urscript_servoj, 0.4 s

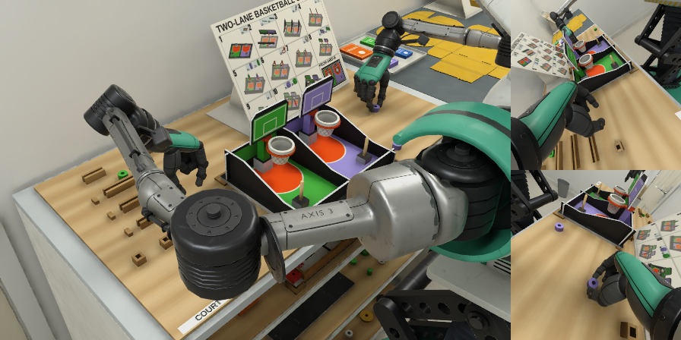R joints 68 56 -64 64 113 -90 -80, 491 -336 26, -19 1 -98, 4 100 0, 10, tips 15 29 124, 15 64 125, 6 43 74, -10 40 65, -21 39 59. L joints 90 67 -83 82 125 -87 -71, 470 314 130, -14 0 -99, -3 100 0, 14, tips 15 -27 124, 15 -68 125, 7 -44 74, -10 -41 66, -21 -39 59. Torso joints 258. Base. Camera -109 700 707, 57 -54 -62, -69 -72 0
servoj([1.1856, 0.9716, -1.1186, 1.1226, 1.9808, -1.5711, -1.3992]) # right
rq_move(228) # right
set_thumb([0.015, 0.029, 0.124]) # right
set_index([0.015, 0.064, 0.125]) # right
set_middle([0.006, 0.043, 0.074]) # right
set_ring([-0.010, 0.040, 0.065]) # right
set_little([-0.021, 0.039, 0.059]) # right
servoj([1.5710, 1.1664, -1.4426, 1.4369, 2.1765, -1.5123, -1.2356]) # left
rq_move(219) # left
set_thumb([0.015, -0.027, 0.124]) # left
set_index([0.015, -0.068, 0.125]) # left
set_middle([0.007, -0.044, 0.074]) # left
set_ring([-0.010, -0.041, 0.066]) # left
set_little([-0.021, -0.039, 0.059]) # left
set_torso([0.258])
set_base([0.000, 0.000, 0.0000])

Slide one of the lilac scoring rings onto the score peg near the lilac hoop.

rq_move(255) # right
set_thumb([0.016, 0.035, 0.123]) # right
set_index([0.017, 0.058, 0.124]) # right
set_middle([0.006, 0.044, 0.070]) # right
set_ring([-0.010, 0.040, 0.062]) # right
set_little([-0.021, 0.039, 0.057]) # right
rq_move(220) # left
set_index([0.015, -0.067, 0.125]) # left
set_middle([0.006, -0.043, 0.073]) # left
